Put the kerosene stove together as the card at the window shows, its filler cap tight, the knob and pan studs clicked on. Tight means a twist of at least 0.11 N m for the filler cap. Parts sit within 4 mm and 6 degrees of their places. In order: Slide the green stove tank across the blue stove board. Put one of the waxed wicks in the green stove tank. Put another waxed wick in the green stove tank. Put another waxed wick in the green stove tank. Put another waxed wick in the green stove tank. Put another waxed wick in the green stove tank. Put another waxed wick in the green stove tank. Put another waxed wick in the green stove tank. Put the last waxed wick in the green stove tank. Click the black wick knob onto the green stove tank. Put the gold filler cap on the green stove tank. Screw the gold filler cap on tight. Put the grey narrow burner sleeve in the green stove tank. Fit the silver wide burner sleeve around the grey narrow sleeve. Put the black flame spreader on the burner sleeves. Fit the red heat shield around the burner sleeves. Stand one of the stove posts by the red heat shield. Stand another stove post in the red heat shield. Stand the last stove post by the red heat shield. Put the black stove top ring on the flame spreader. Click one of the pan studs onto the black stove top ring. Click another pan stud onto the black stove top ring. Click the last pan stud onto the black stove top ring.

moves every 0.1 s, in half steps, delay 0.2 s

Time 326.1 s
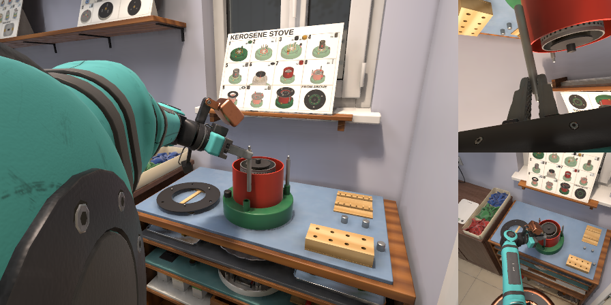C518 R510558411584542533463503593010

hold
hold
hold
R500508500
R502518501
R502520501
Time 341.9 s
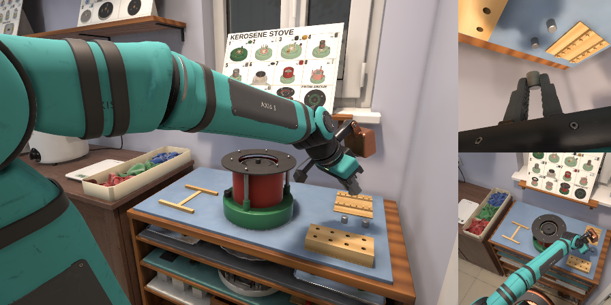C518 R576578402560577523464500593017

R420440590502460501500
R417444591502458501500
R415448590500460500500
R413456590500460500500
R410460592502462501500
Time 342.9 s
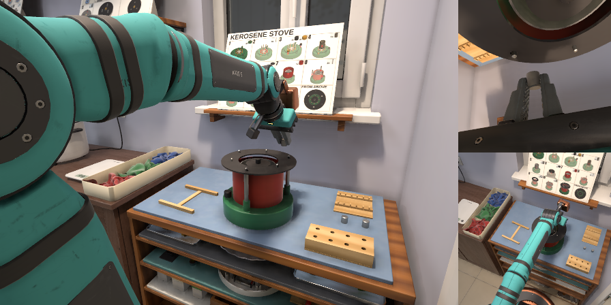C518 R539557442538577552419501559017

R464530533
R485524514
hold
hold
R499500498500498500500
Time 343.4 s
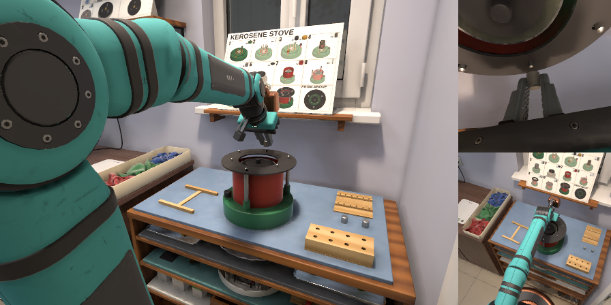C518 R529561452532577556414500550017

R499500498
hold
hold
R501500497
R501504497
R501508497
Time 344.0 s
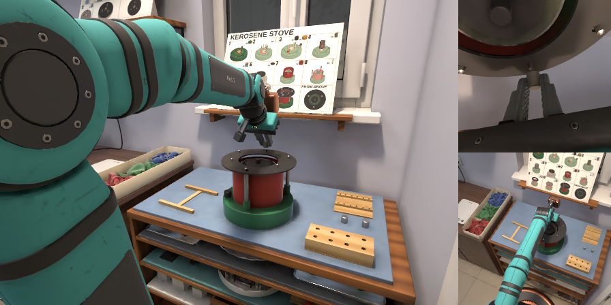C518 R528561452532577556413500549017

R499508498
R499510498
R499510498
hold
hold
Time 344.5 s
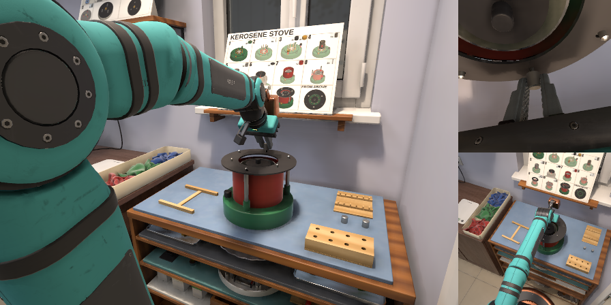C518 R529563452532577556413500549017

hold
R499506498
R499510498
R499510498
hold
R499498498
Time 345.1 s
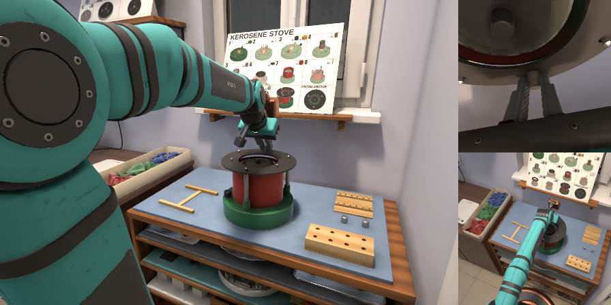C518 R529565452532577556413500549017

R499494498
hold
R499494498
hold
hold
hold
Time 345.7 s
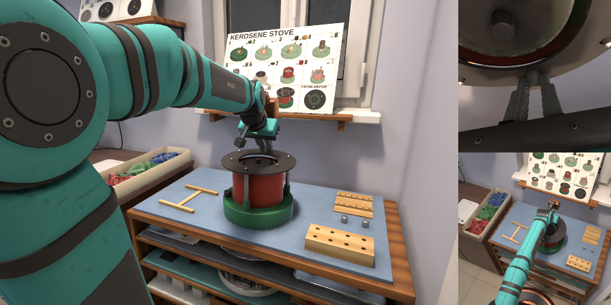C518 R529565452532577556413500549017

R499492498
R499488498
hold
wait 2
R499506498
R498512497
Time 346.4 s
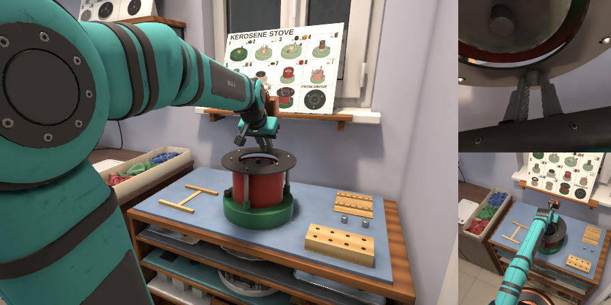C518 R529564452532577556413500549017

R499512498
hold
R499498498
R499494498
hold
hold
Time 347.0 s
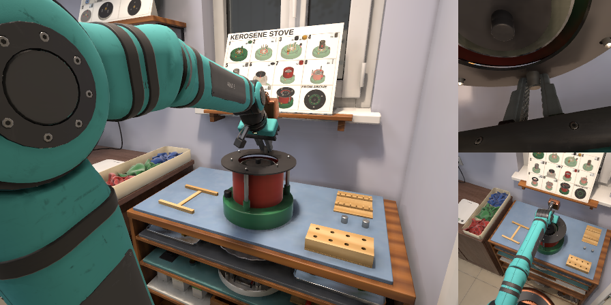C518 R529565452532577556413500550017

hold
hold
R499496498500500500515
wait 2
R500496496
R495484487
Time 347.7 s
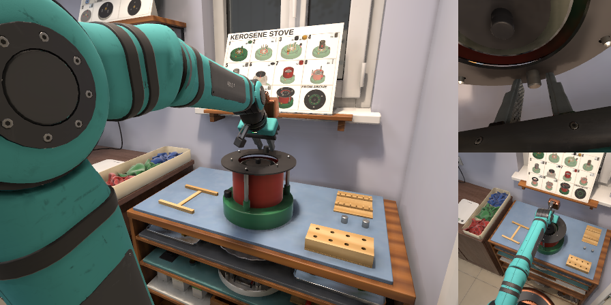C518 R529565452532577556413500549032

R491472475
R500460459497504502500
R518458443491508505500
R551470429483512507500
R577486422478516511504
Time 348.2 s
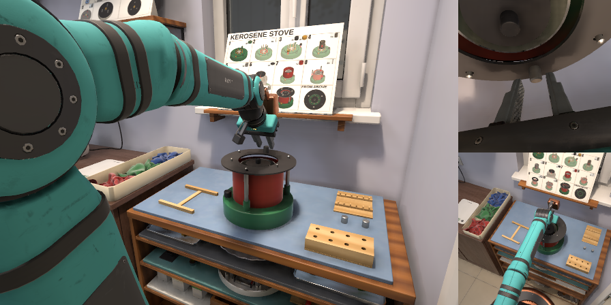C518 R528562449532577556413500550032

R597508421472520515500
R603522428469522518500
R607534433466522521500
R606540438468522524500
R606546443469524525500
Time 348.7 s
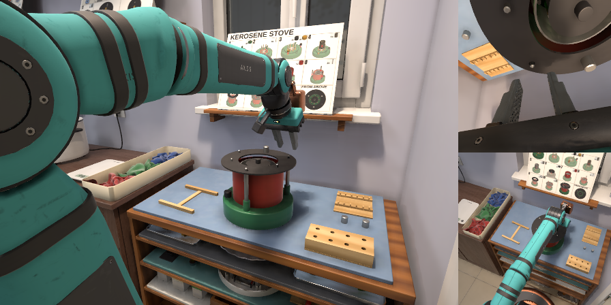C518 R544559432530588538420501560036

R605550447471522528500
R597560452473522527500
R591570455476520527500
R574586463479518525500
R559600470483514522500
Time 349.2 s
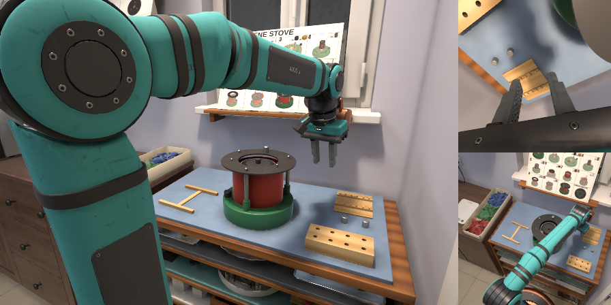C518 R567570420514598513431500572036

R540608481487510515500
R526606487
R512588494
R504566495
R500536497500500500500
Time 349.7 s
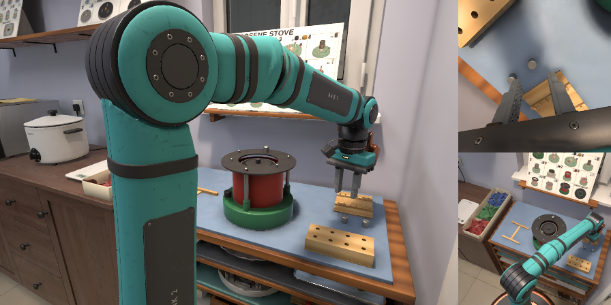C518 R580592414500600501439500579036

hold
hold
hold
R500520500
R499540502
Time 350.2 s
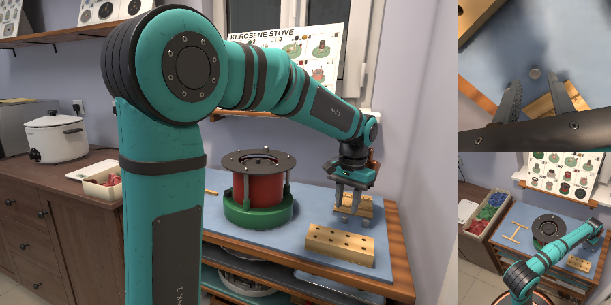C518 R581601413500600500439500579036

R499554502
R497548500
R498530499
R498512499500500500472
hold
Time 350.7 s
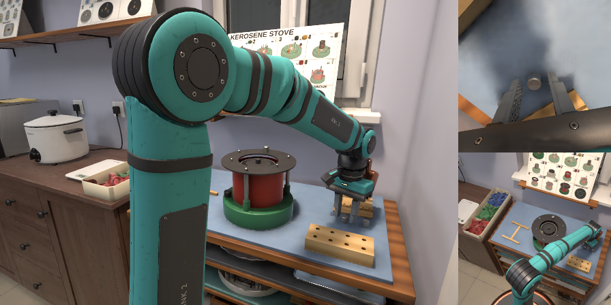C518 R581610414500600500439500579036

R498498499
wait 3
R498496499
R498488499
R498476499
R490456500501498498500
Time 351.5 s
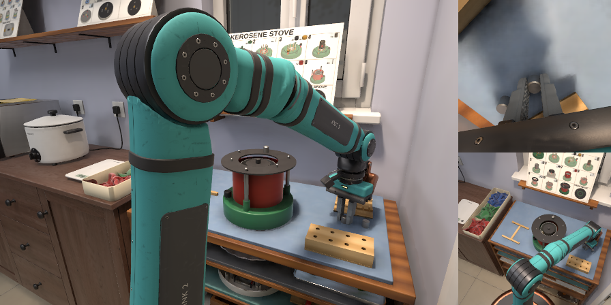C518 R581611414500600500439500579017

R477438500500492500500
R459416501500484500500
R448400502500476500500
R435392502500470500500
R429392503500466500500
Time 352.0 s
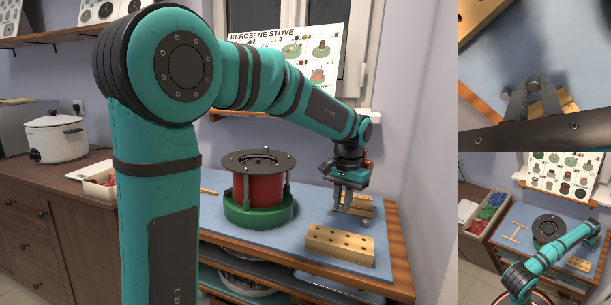C518 R576599414500600500434500575017

R425394504500466500500
R422396502500468500500
R418400503501472502500
R414404503500478503500
R405414504
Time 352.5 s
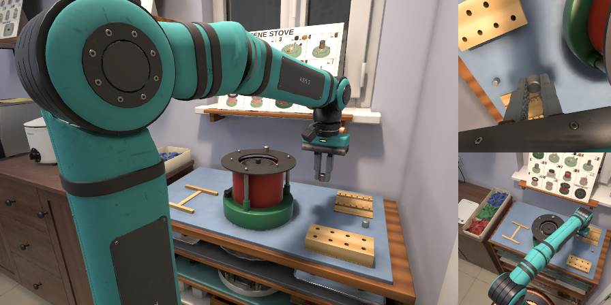C518 R560575415501600500417501556017

R399426503
R393450502
R397476501
R423506503
R454524501
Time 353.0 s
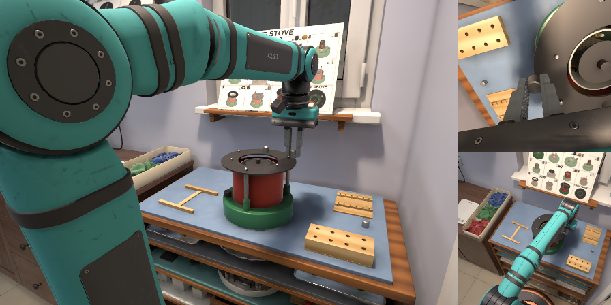C518 R541560415501600500413500550017

R479524500
hold
hold
hold
R500504500
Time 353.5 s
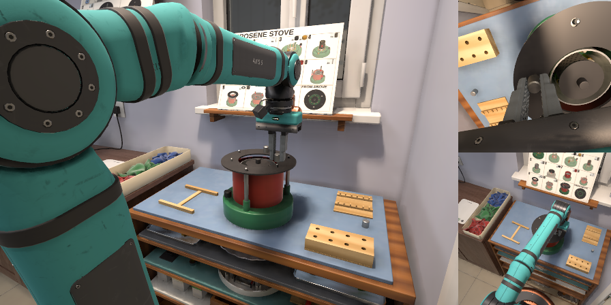C518 R531563416500600500413500550017

R498508501
R498510501
R497508499
R499510498
R499512498
hold
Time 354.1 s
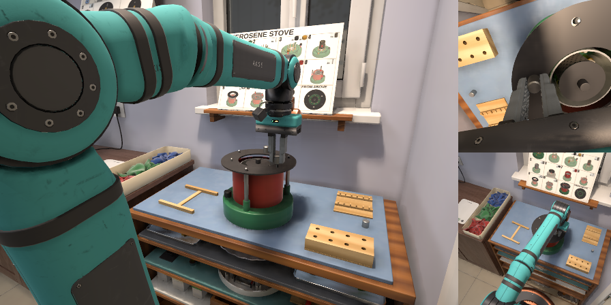C518 R531564416500600500413500550017

R499504498
hold
hold
hold
R499504498
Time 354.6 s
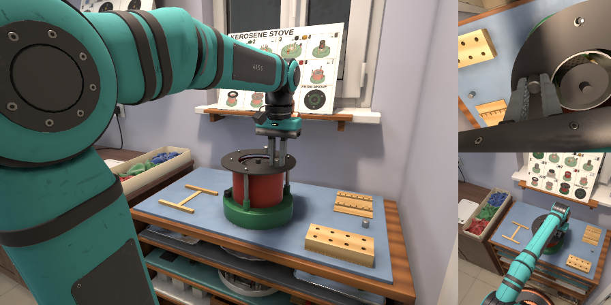C518 R531566416500600500413500550017

R499508498
R499508498
hold
R499500498
R499496498
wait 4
R499494498
hold
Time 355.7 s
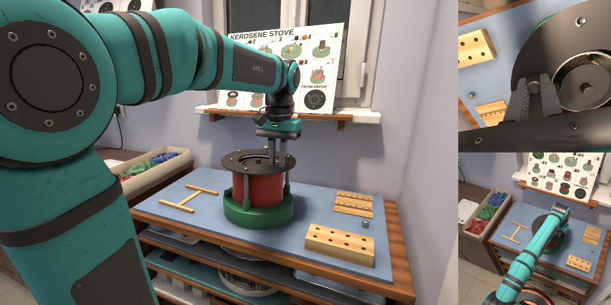C518 R531567416500600500413500550017

hold
hold
R499492498
R499490498
R499490498
hold
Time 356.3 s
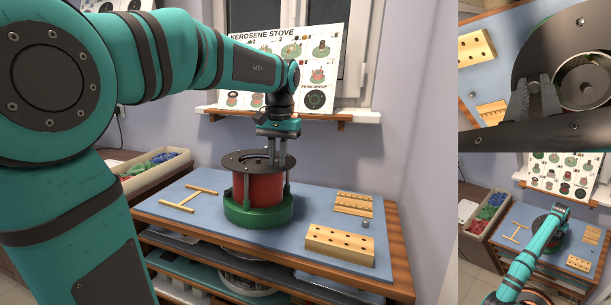C518 R531566416500600500413500550017

hold
hold
R499504498
R499512498
R499512498
hold
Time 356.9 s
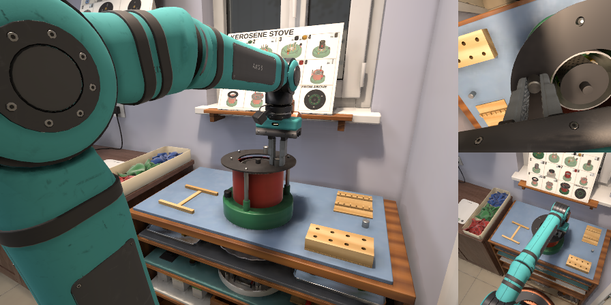C518 R531566416500600500413500550017

R497498499
R497494499
hold
R499494498
hold
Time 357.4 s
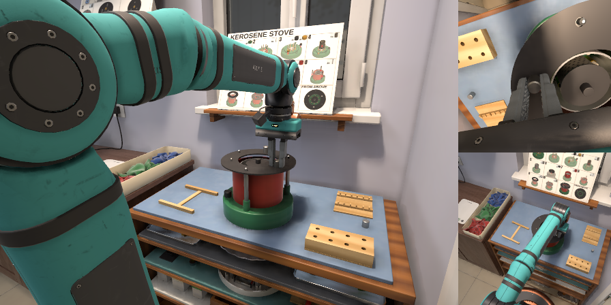C518 R530567416500600500413500550017

hold
hold
R499496498502500499515
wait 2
R499496498
R499482498
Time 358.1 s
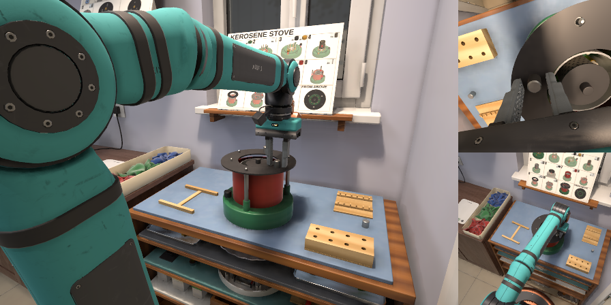C518 R531567416500600500413500550032

R503464498
R524452498
R553454495500504500500
R584480493500508500500
R605508490500514500504
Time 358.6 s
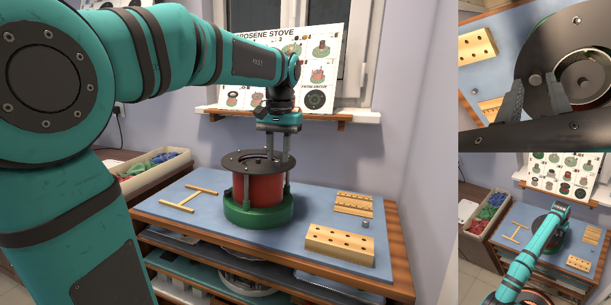C518 R532562416500600501413500550032

R613536486500518500500
R612552483500520500500
R607566480499520498500
R605572481499520498500
R599578481499518498500
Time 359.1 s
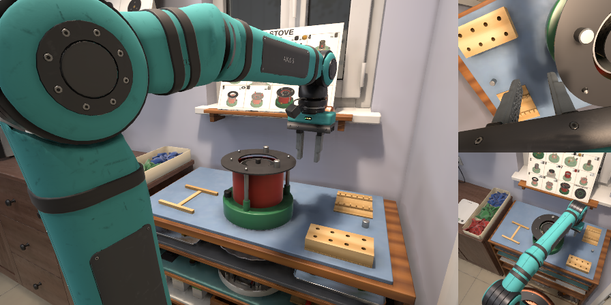C518 R554564414499600501419499559036

R597580482499516498500
R595584481500512497500
R593584483500508497500
R585584482
R577582487
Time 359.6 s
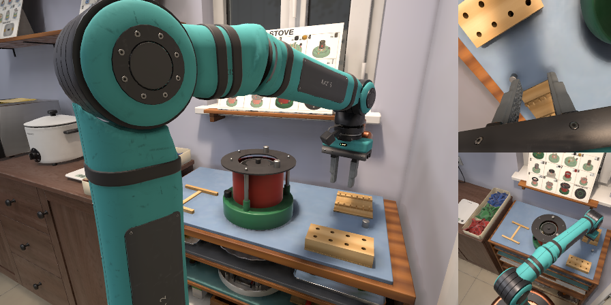C518 R576581410499600500428499569036

R557572489
R537556492
R516532496
hold
hold
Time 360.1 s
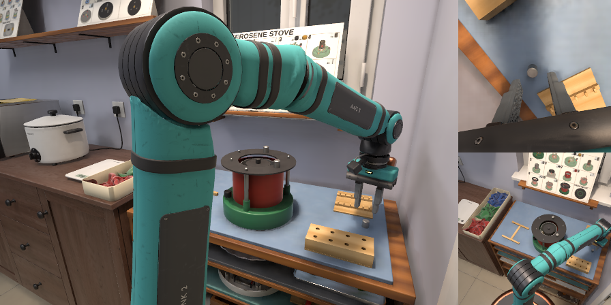C518 R592599407500600500429500570036

R499498499500502500500
hold
hold
hold
hold
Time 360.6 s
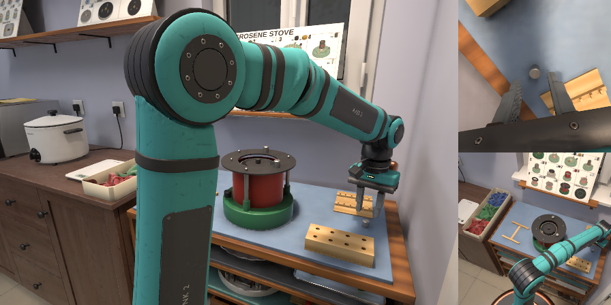C518 R593601407500600500429500571036

R497498500
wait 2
R499520501
R499540501
R499554501
R497548500
R496530499
R497512500500498500472
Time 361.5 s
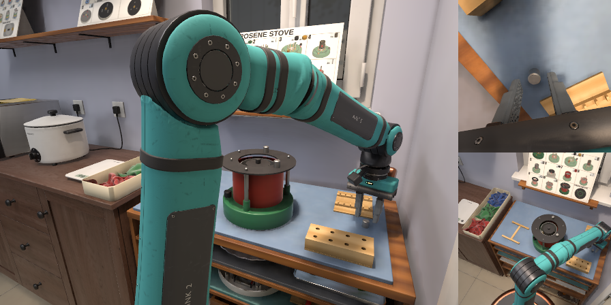C518 R593607408500600500429500571036

hold
R499498499500500500500
hold
hold
hold
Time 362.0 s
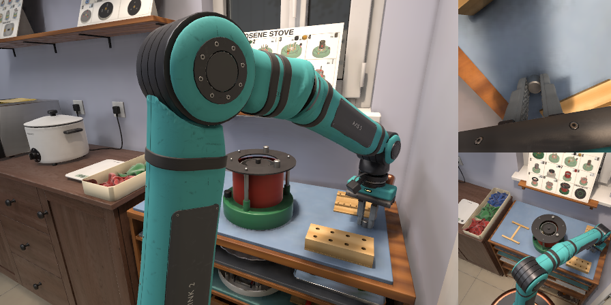C518 R593611408500600500429500570017

R499496499
R497488500
R497476500
R487452501
R475430503500498500500
R453408507501494499500
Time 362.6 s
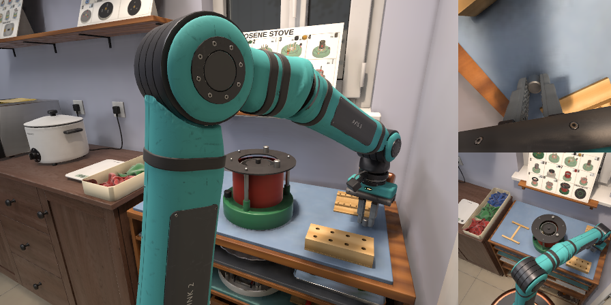C518 R593609408500600500429500571017

R432400511500486500500
R415396513500480500500
R406400513500474500500
R400404516500470500500
R396408517498468501500
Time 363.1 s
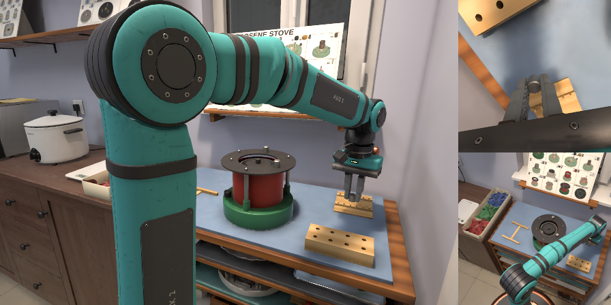C518 R580589410501600500423500564017

R395412519500466503500
R392418520501466502500
R388424523501466502500
R383428525501468502500
R381438528501472502500
